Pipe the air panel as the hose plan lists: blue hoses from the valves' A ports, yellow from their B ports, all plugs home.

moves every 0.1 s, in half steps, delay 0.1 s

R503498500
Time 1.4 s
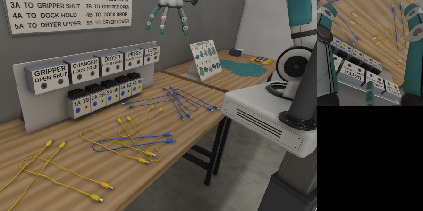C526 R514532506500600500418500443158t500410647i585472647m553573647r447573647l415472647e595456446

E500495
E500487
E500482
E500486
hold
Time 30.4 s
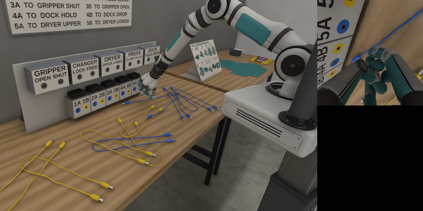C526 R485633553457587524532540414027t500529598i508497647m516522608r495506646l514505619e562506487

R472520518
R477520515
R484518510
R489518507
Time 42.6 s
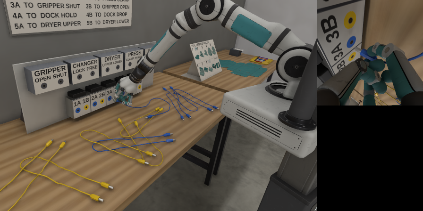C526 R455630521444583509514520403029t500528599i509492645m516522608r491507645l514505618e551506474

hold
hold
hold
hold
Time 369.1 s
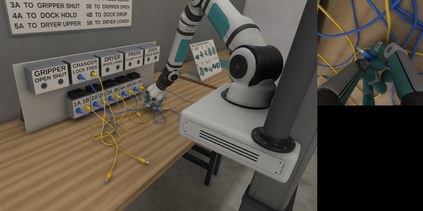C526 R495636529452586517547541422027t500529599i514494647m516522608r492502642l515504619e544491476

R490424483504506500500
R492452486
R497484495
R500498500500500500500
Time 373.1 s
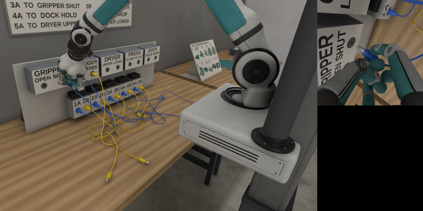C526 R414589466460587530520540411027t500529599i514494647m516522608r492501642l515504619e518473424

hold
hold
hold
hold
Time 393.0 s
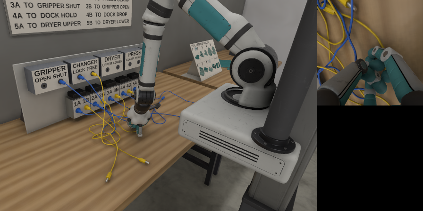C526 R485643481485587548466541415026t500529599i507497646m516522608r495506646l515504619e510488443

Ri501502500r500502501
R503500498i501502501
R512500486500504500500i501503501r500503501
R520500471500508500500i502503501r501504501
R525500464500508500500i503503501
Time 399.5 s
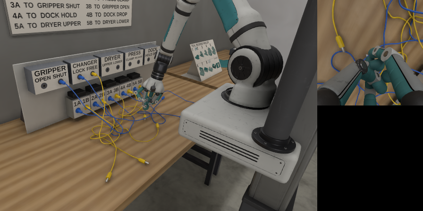C526 R497623494477595479459510591027t500529599i508497647m516522608r495506647l515504619e540477461

R495498566460560473500
R495498569463558466500
R492502572469556460500
R492508572473554455500
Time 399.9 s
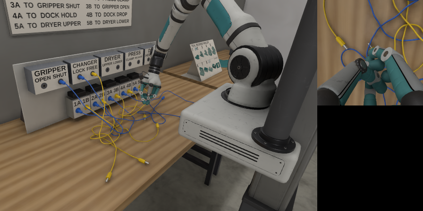C526 R496622509487591461507540591026t500528599i508497647m516522608r495506647l515504619e538491472

R492520563479550450500
R494532548484542451500
R497540525491528466500
R498538508496514481500
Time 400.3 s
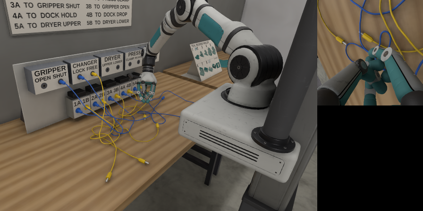C526 R495629520503587450548542577027t500529599i508497647m516522608r495506647l515504619e532512481

R500520500
R500504500502500499500
R502498499
hold
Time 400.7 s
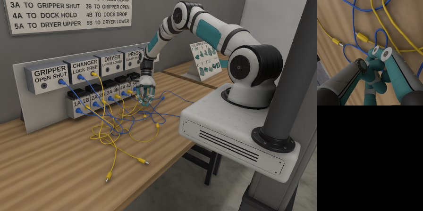C526 R495632520505587450551540576026t500528599i508497647m516522608r495506647l515504619e532515481

Ri507498500r494508501
hold
Rr495506500
Rr498502499
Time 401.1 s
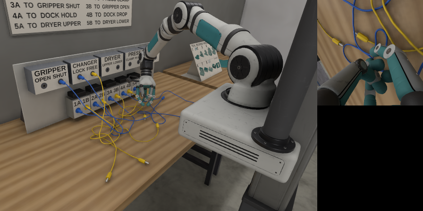C526 R495632520505587450551540576032t500529599i515495647m516522608r490513647l515504619e532515481

hold
hold
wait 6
R501498497
R498498497
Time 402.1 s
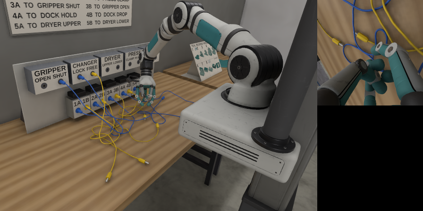C526 R495632520505587450551540576032t500529599i515495647m516522608r490513646l515504619e532515481

hold
hold
hold
R503504486500502500500
R504512472
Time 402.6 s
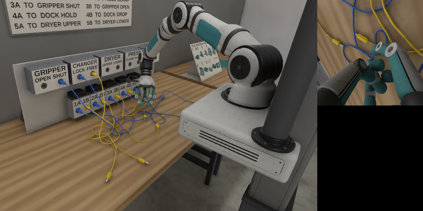C526 R494632520505587450551540576032t500528599i515495647m516522608r490513646l515504619e531514481

R504518460500502500500
R502520457500502500500
R502520464500502500500
R502520473500502500500
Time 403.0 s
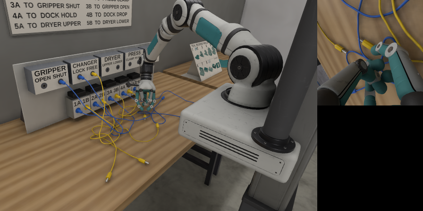C526 R495637511505586450552540575032t500529599i515495647m516522608r490513646l515504619e530512479

R502520480
R502518487
R502518492
R502516496
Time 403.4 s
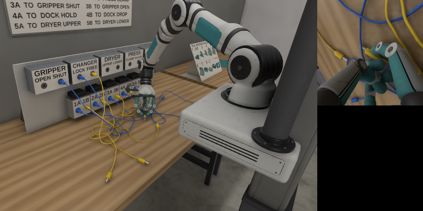C526 R495641508504586450553540575032t500529599i515495647m516522608r490513646l515504619e529513479

R502508499
Ri501500500
Ri503501501r501502501
Ri504501501r502502501
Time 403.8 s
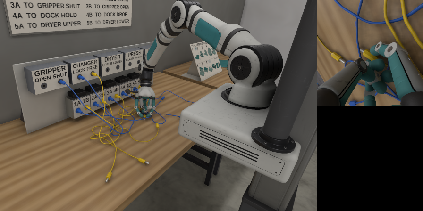C526 R495643508504587450553540575032t500529599i514494646m516522608r490512646l515504619e529514480

Ri492505499r508493499
Ri484507492r512488492
Ri485507492
R502502496i488507492r510492492
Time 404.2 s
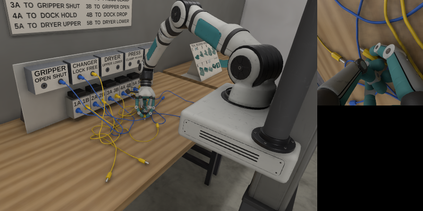C526 R495643508504587450553540575030t500529599i512495647m516522608r492509647l515504619e529514480

hold
hold
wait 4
Ri482507487r512485487
Rr513485487
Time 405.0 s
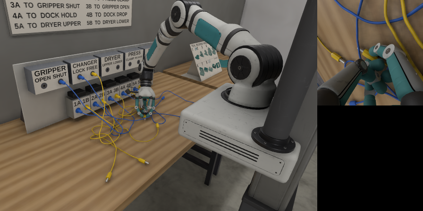C526 R495643508504587450553540575030t500529599i511495646m516522608r491510646l515504619e529514479

hold
Ri484509488r514487488
hold
hold
hold
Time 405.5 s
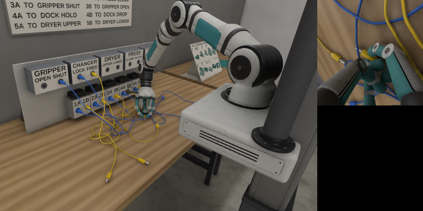C526 R495643507504587450553540575029t500529599i510493645m515522608r490508645l515504619e529514479

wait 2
R502498499
R502496499
R502494499
R501492502
R500490519
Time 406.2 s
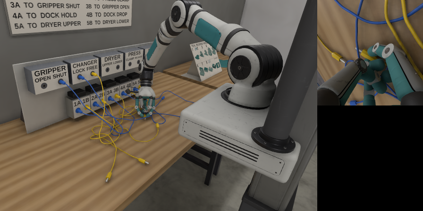C526 R495642508504587450553540575029t500528599i510493645m516522608r490507645l515504619e529514479

R498482536
R498456539
R498432532501504502500
R500430516502518508500
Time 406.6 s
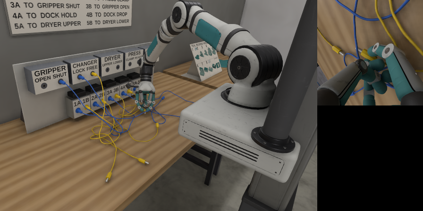C526 R494634516503587450554540574030t500529599i510493645m516522608r490507645l515504619e531512480

R502444503504530514500
R503466501502522511500
R500488500
hold
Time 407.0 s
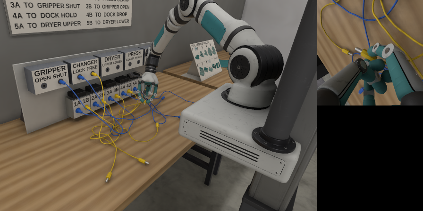C526 R494626516490587452561543566030t500528599i510493645m516522608r490507645l515504619e536504479

hold
hold
R501478497502522508500
R497456499506546517500
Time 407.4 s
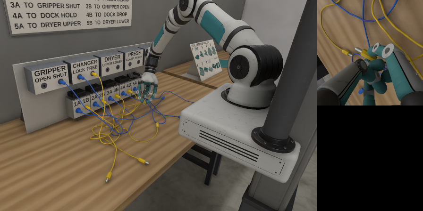C526 R493625516485587453565544562030t500529599i510493645m516522608r490507645l515504619e537501478

R495444499508560521500
R490442499509566518500
R486444499509570515500
R484446500509572515500
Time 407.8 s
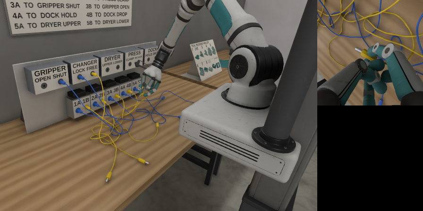C526 R489611517452585478582552524030t500529599i510493645m516522608r490507645l515504619e546484470

R483448499509572511500
R483448499510572508500
R480448498510572505500
R480446498509572504500
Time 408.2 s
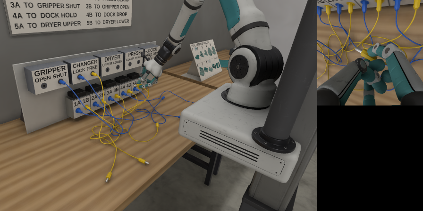C526 R485601518444583510581556487030t500529599i510493645m516522608r490507645l515504619e549469456

R475446501508572502500
R473450505505570501500
R475464506501556502500
R479476508501540502500
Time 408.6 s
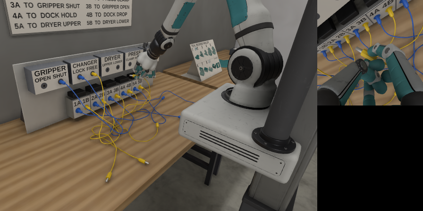C526 R480591520456581538565558451030t500529599i510493645m516522608r490507645l515504619e547463443

R480482514501532502500
R481484511499530503500
R471484518497538502500
R451488534493552504500
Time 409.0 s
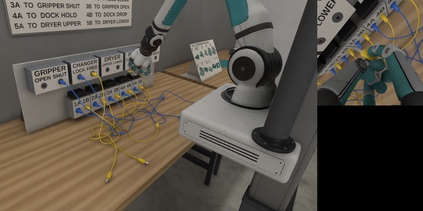C526 R475588523466581548549559436030t500528599i510493645m516522608r490507645l515504619e543463441

R440498541491552505500
R446502535493530504500
R466500525
R488498512
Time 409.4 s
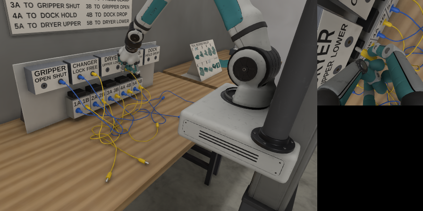C526 R463589531476583551530556423030t500529599i510493645m516522608r490507645l515504619e534470445

hold
R503496501
hold
hold
R500498504498500497500
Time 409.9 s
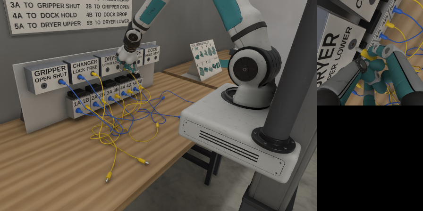C526 R463589531476582551530557423030t500528599i510493645m516522608r490507645l515504619e534470446

R495498508496502493500
R492498507496502493500
R494500506494502494500
R495498508495500496500
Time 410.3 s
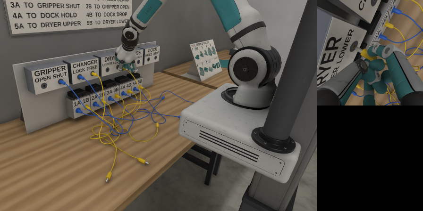C526 R462589533480585549531553421030t500529599i510493645m516522608r490507645l515504619e532472447

R493498509
R494498506
hold
hold
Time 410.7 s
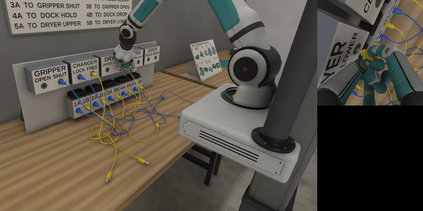C526 R461589534481586548532551420030t500528599i510493645m516522608r490507645l515504619e531473448

hold
hold
hold
Ri487508491r512489491
Ri482509487r515486487
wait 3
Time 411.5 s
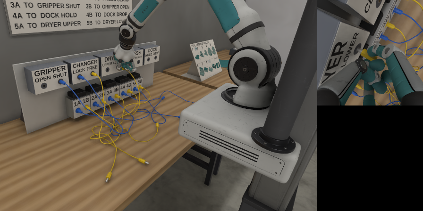C526 R461589534481586548532551420030t500528599i509493645m516522608r490507645l515504619e531473448

hold
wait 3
R491496508500504500500
R482494513500506500500
R483494510
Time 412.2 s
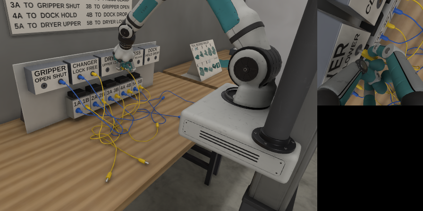C526 R459588535483586548530551420030t500529599i510494645m516522608r491509645l515504619e530474449

R491498508
hold
R496500505
R501500502
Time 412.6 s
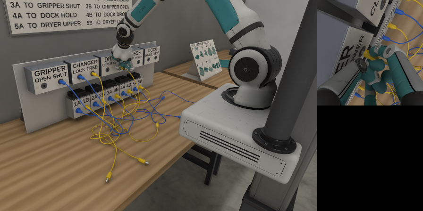C526 R458588535483586548530551419030t500528599i511496646m516522608r493510646l515504619e529475449

R506502499
hold
hold
hold
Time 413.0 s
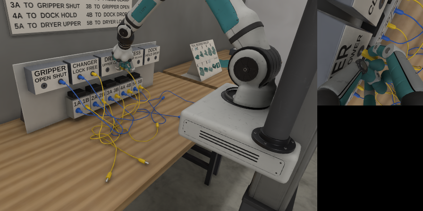C526 R459589535483586548530551420029t500529599i510493645m516522608r491508645l515504619e530474449

Ri509497500r494508500
hold
Ri510497500r494508500
Ri509498501r495508501
Ri503501501r500503501
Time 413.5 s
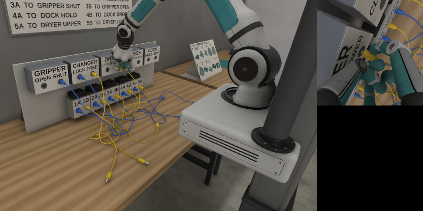C526 R459589535483586548530551420036t500528599i520491645m516522608r485516645l515504619e530475449

Ri500502501r502500501
Ri498503501
Rr502498501
hold
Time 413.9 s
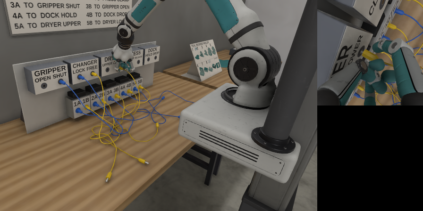C526 R459589535483586548530551420036t500529599i520493646m516522608r487517646l515504619e530474449

hold
Rr501500500
hold
R504498500
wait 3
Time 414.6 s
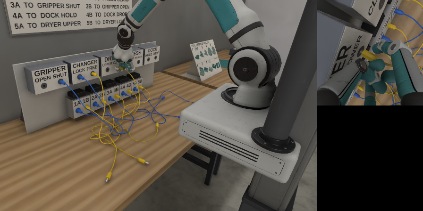C526 R459589535483586548530551420035t500529599i519494646m516522608r488517647l515504619e530474449

R511500496504498502500
R521502488507496508500
R524502486505496509500
R521502485504496507500
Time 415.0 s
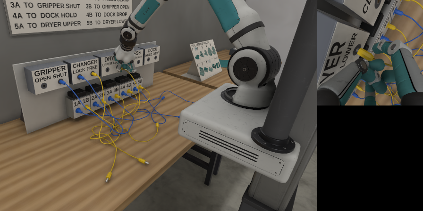C526 R462589534478583551530555422035t500529599i519494646m516522608r488517647l515504619e532472447

R513502490
R505500497501498502500
hold
hold
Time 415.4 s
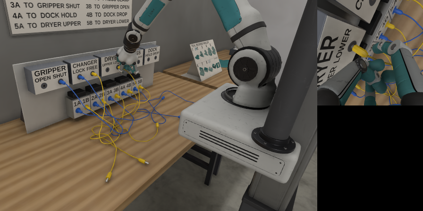C526 R463590532476582551530557423035t500529599i519494646m516522608r488517647l515504619e533471447

R502498499i490503500r506492500
Ri487504496r509488495
Ri486505495r509487494
Ri485505492r509487491
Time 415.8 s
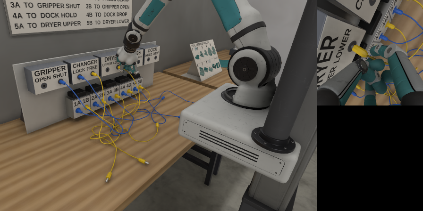C526 R463590532476582551530557423027t500529599i509497644m516522608r495507644l515504619e533471447

hold
hold
hold
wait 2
R496498505
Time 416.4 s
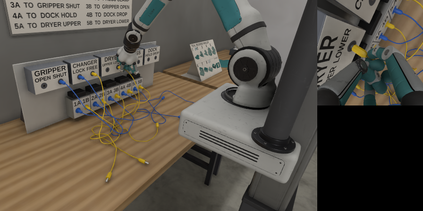C526 R463590532476582551530556423027t500529599i507497644m516522608r494506644l515504619e533471447

R489498509
R486496511
R482494513r507490493
R478492513i486502492r508484489
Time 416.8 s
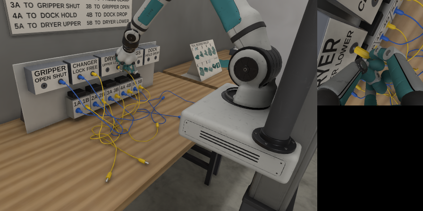C526 R462590534477583551530556423028t500529599i510501645m516522608r497510645l515504619e532472448

R478494513i480500488
R479492515
hold
R487494513
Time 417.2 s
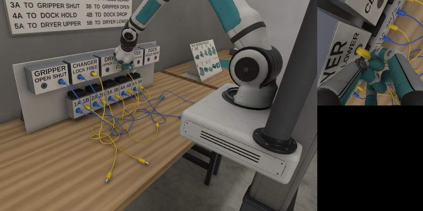C526 R460589534477583551530556423029t500529599i510502645m516522608r498511645l515504619e531473448

R488496514
R487496513
R487498510
R494498506
R504500500
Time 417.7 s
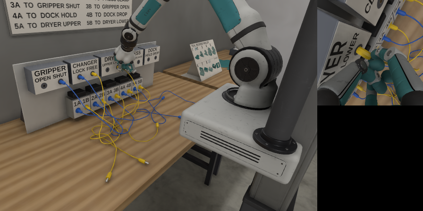C526 R460589534477583551530556423029t500529599i510501645m516522608r497510645l515504619e531473448

R507500496
R507500496
R505498497
hold
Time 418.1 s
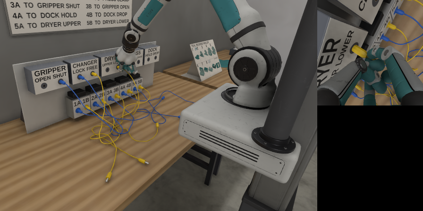C526 R462590533476583551530556423027t500529599i506495644m516522608r493505644l515504619e532472447

hold
Ri504501501r499506502
Ri510500503r498508503
hold
hold
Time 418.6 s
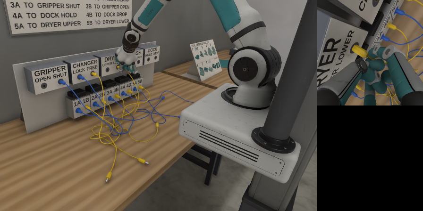C526 R462590533476582551530557423030t500529599i513496646m516522608r492511646l515504619e533472447

hold
Rr499501500
hold
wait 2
R523494484
